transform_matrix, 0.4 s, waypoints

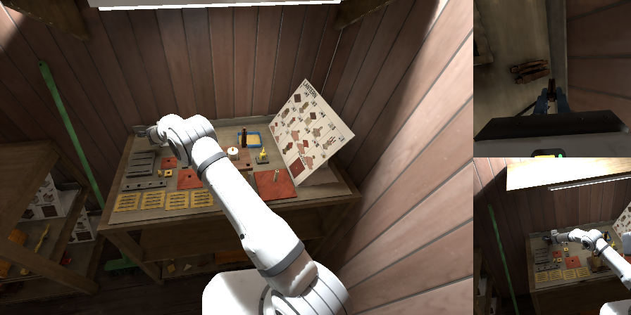R 817 393 77, 81 3 -59, 59 3 81, 16. Head -6 46. Camera 4 142 722, 69 -7 -72, -10 -100 0
matrix: -0.040 0.587 0.808 0.817 0.999 0.026 0.030 0.393 -0.004 0.809 -0.588 0.077; gripper: 0.016
head: -0.097 0.809

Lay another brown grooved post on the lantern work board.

matrix: -0.040 0.587 0.808 0.817 0.999 0.026 0.030 0.392 -0.004 0.809 -0.588 0.072; gripper: 0.012
head: -0.097 0.808
